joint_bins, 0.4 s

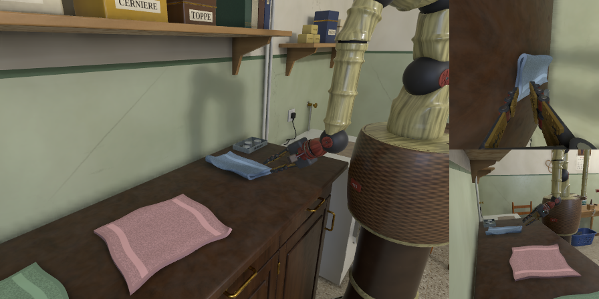R joints -11 5 72 100 67 -54 82, 473 -120 59, 49 -66 -58, 41 -41 81, 26. Torso joints 468. Camera 736 819 493, -7 -93 -36, -100 8 -1

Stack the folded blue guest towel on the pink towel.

132 126 124 132 128 135 122 51 128
